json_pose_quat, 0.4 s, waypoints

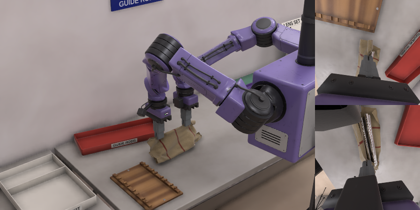R 503 31 907, -5 1 -100, 99 -10 -6, 2. L 515 168 904, -3 0 -100, 99 -10 -3, 2. Base. Camera -566 1211 1815, 64 -61 -46, -70 -71 -2
{"right": {"position": [0.503, 0.031, 0.907], "rotation": [0.021, -0.742, -0.670, 0.018], "gripper": 0.002}, "left": {"position": [0.515, 0.168, 0.904], "rotation": [0.009, -0.741, -0.672, 0.013], "gripper": 0.002}, "base": [0.000, 0.000, 0.000]}

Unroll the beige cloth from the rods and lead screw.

{"right": {"position": [0.412, 0.027, 0.903], "rotation": [0.014, -0.758, -0.652, 0.013], "gripper": 0.004}, "left": {"position": [0.432, 0.161, 0.902], "rotation": [0.005, -0.758, -0.652, 0.008], "gripper": 0.004}}
